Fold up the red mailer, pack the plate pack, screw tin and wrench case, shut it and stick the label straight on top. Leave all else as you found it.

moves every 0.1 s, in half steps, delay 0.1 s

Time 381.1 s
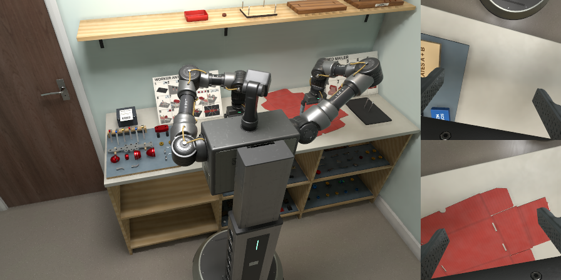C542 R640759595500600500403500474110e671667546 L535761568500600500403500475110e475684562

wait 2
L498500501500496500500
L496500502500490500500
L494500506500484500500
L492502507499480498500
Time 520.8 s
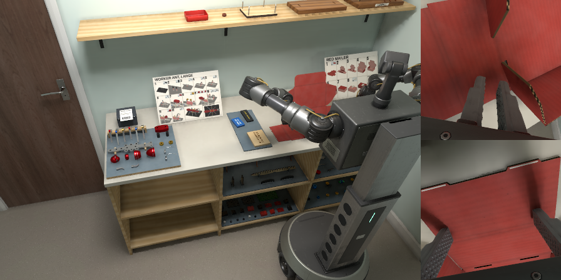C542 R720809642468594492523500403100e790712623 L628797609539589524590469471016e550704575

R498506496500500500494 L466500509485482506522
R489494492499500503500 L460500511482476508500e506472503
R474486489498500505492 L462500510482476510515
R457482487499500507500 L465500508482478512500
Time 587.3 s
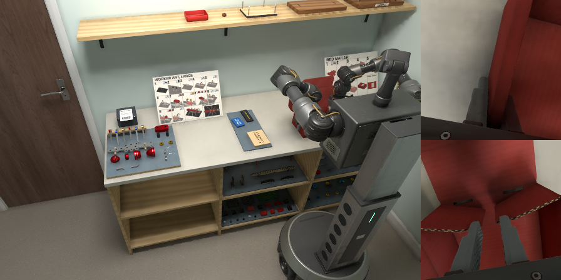C542 R690794634500600500525500403023e746698635 L638807619495598520597500524009e593703598

L496512500
L497514499
L497516499
L497518499
L497520499
L497522499
L497524499
hold
hold
L497524499499500498500
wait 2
L500518500499502498504
L501512502499502498509
L501508502502502499500
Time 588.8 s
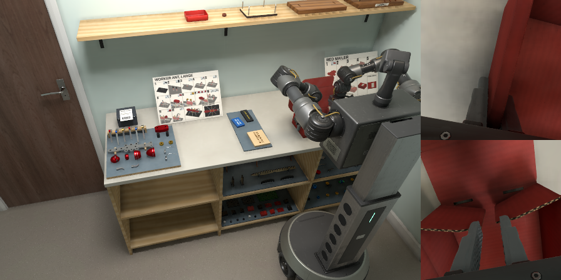C542 R690794634500600500525500403023e746698635 L638807619495598520597500524009e593704599

L502506504
L501504506504500500500
L499504507505500502500
L499508507504500500500
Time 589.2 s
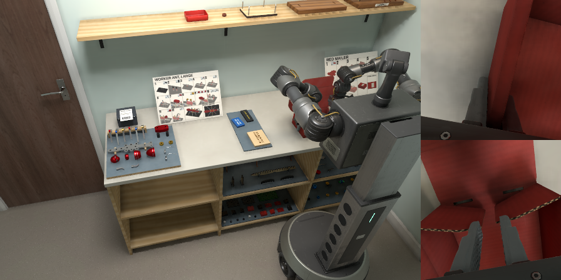C542 R690794634500600500525500403023e746698635 L638808619495597522597500524010e593704599

L499510507
L498512505
L498514505
L500514504
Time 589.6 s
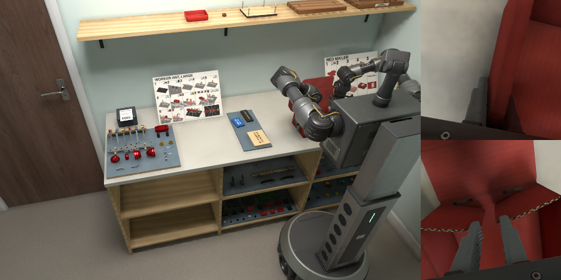C542 R690794634500600500525500403023e746698635 L638808619495597524597499524010e593705599

L500514504
R506522503 L500514504
hold
hold
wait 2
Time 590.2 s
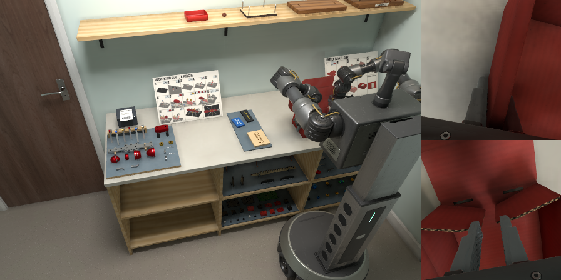C542 R690794634500600500525500403024e746698635 L638809619495597523597499524010e593705599

L498508505503500501500
L498502508e503494501
L499498510507500501500
L498494513510500501500
L498494513510500501500
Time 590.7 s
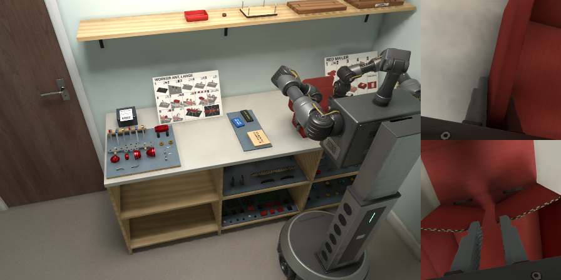C542 R690794634500600500524500403024e745698635 L638808620494597525597500524010e594704599

R508520502 L496496514508500502500
L496496514507500501500
L496498514507500501500
L495502512
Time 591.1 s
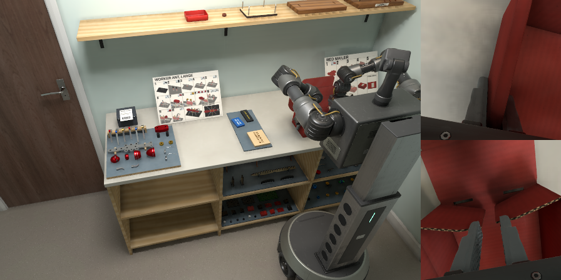C542 R691794634500600500524500403023e746698635 L638807621493595530597499524010e594703599

L495504507
L497508506
L497512506
L497516506
L496520505
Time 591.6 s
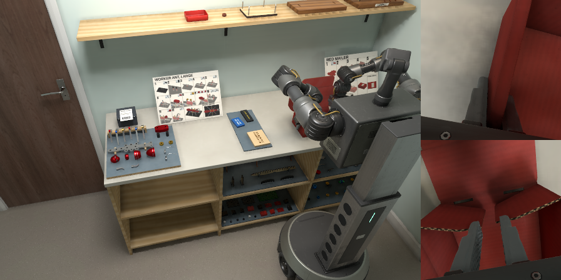C542 R691794634500600500524501403023e746698635 L638807622493595531597499524010e594704599

L496522505
R505522502 L496524505
L497526506
L498528508
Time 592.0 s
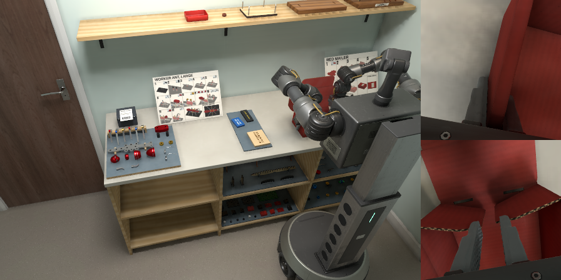C542 R691794634500600500524501403023e746698636 L638808622494595530597499524010e594704599

hold
hold
hold
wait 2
R507508501 L499518507503500501500
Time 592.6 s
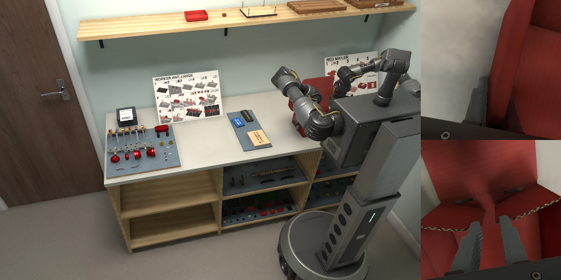C542 R690794634500600501525501403023e745698636 L638809621494596529597499524010e594705599

R509494500 L499512503500500500490
R510474501498498496500 L499510503
R511454503499494498500 L500506504
R514442504499488503500 L500506504503500501500
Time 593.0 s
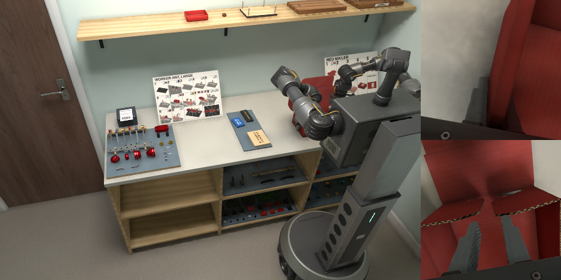C542 R692790634501600500526500403027e746696635 L638809621494596527597499524010e594705599

R521442505499480503500
R526450506498474505500 L499506503
R530456509498470505494
R536462507499468507500
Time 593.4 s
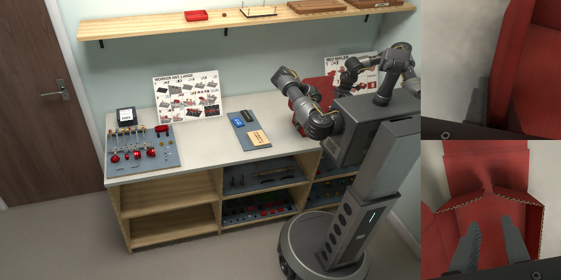C542 R697779635498600499540500408027e754688633 L638809621494596527597499523009e594705599

R537466505501466506490e554472482
R538470507499464507500
R539474508499464507500
R541480507499464507500
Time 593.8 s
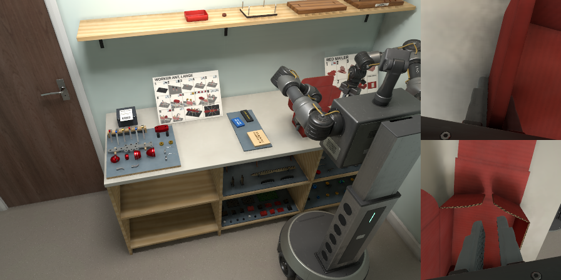C542 R706771637492600498564504423017e769682628 L638809621494596527597499524009e594705599

R541486507499466507495 L499506503504500498500
R539494508498466508500
R538500511499466510500 L498506501504500495500
R538504511499466510500 L498506501505500493500
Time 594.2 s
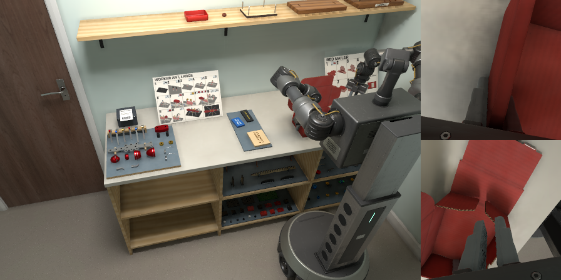C542 R713769638488599495579507440012e777683625 L638809621495596527597498524009e593705599

R538508511499466510497 L498506501505500493500
R538510511499464510505 L498506501505500493500
R541512512499464510500 L498504501505500493500
R541510512499466510500e532506483 L498506501505500493500
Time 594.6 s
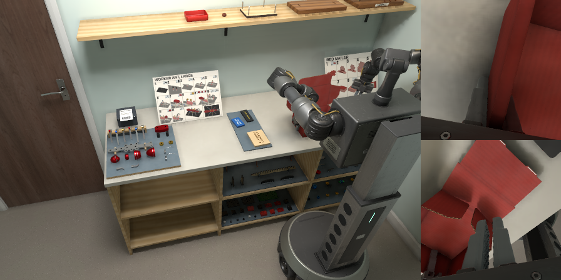C542 R721770640482598490591513462007e787686621 L638809621501596529597492524009e589706597

R543510511499466510493 L500506500504500491500
R541512512499466510500 L498506501506500490500
R540516510499466510500 L498506501505500493500
R538524511500466512500 L498506501505500493500
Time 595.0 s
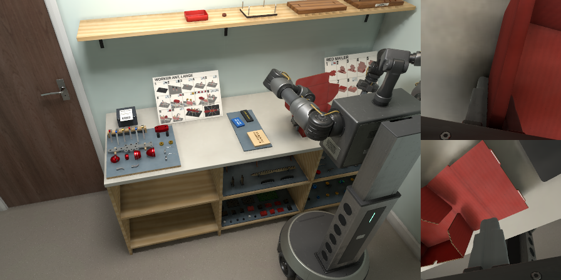C542 R730773642478596484597520485000e793688618 L638809621507595530596486523009e583707596

R537532509500468512500
R532542508500470512500 L499506503504500495500
R529552507501472513500
R524560507501474513500
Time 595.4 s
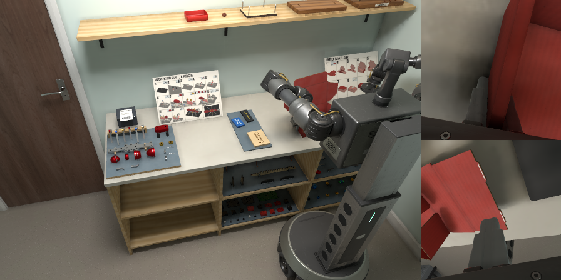C542 R738780644474594478596528507000e796692617 L637809621510595531596482523009e580708594

R523562508501478511500
R516552507500484509500
R510538506501490506500
R505520504e503520501
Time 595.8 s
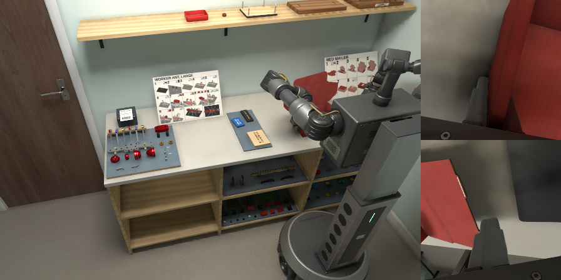C542 R742791645470592474591536521000e796699618 L637809621510595531596482523009e579708594

R502508504501498502500
hold
hold
hold
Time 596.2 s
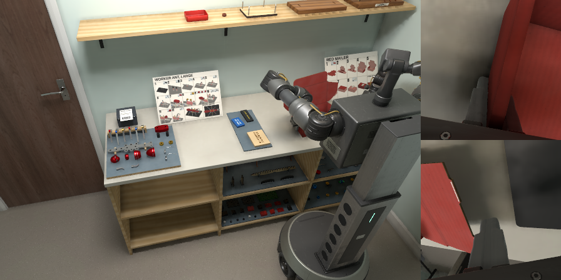C542 R742793646469591474590537522000e797701618 L637809621510595531596482523009e579708594

hold
R499498498
hold
hold
R498500501
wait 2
R480522497
R464540493
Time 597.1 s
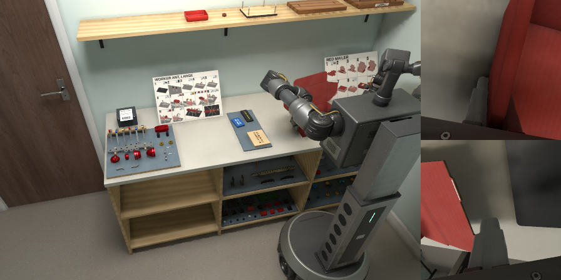C542 R742793645469592474590537522000e797701618 L637809621510595531596482523009e579708594

R462530493
R473504497
R482494496
R487494498 L501506502504500503500
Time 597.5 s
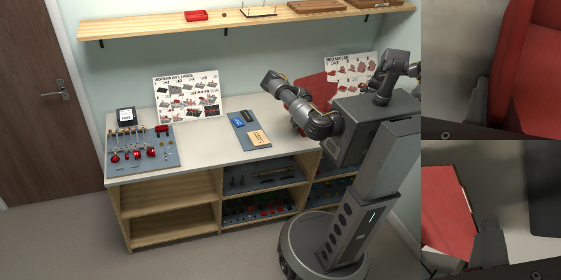C542 R735798644469591474590537522000e794704620 L637809621510595531596482523009e579708594

R490492499 L502506504503498505500
R490492499 L502506504501500506500
R489494497501500502500 L504504503502500508500
R489496497503502501500 L502504504500500509500
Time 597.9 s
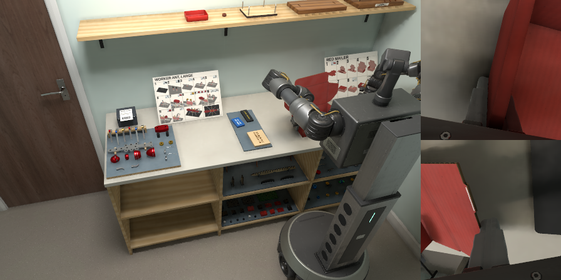C542 R734796644469592475590537522000e793704620 L637809621507595530596486524009e582707595

R486494496505502502500 L502504504501500511500
R483490494508502502500 L502504504500500509500
R479486495511504503500 L501504502500500509500
R476482497512506505500 L501504502502500508500
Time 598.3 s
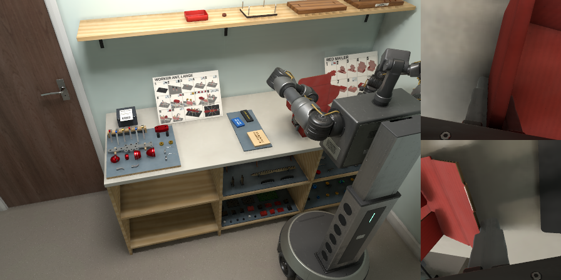C542 R732795643468592479590536522000e795703619 L637809621499596528597494524009e589706597

R470476496514504504500 L501504502501500506500
R472474495513504502500 L501504502501500506500
R479480495
hold
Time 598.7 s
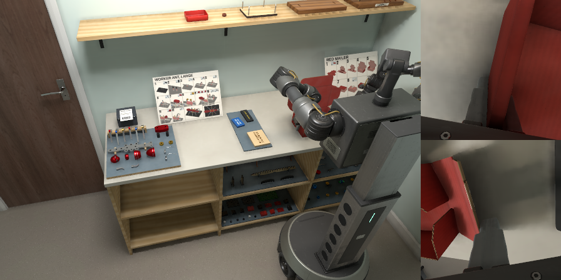C542 R727790642466593488591536522000e798702617 L638809621494596527597499523009e593705599

R497500499501500502500
hold
R500500500
R498498501
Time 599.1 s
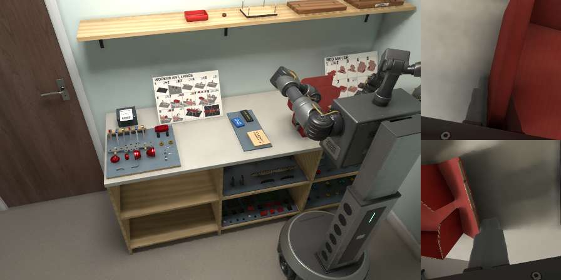C542 R726789642465593490590537522000e798702617 L638809621494596527597499523009e593705599

R492488498503502501500
R484478495505502502514
R474470494511504503507
R465466494513506502510
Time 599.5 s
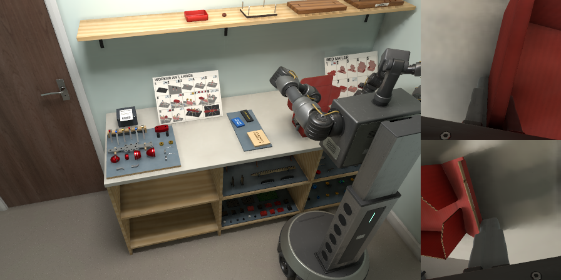C542 R724787642464593492590537522000e798701617 L638809622495596528597498523009e592705598

R462468493514506504500
R463472491512504505515e496482502
R464476493513504507500
R464480493511506508510
